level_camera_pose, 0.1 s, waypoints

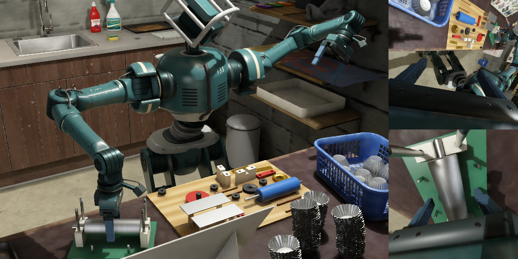R -227 790 1069, -1 100 -1, -1 -1 -100, 88. L 478 505 1625, -51 79 -35, -72 -61 -32, 110. Base. Camera 851, 0 42 91, 100 0 0
R443698517499600499499499400088 L620626656449579465428439468110 B500500500

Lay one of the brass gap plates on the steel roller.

R443698517499600500499500400091 L620626656449579465427439468110
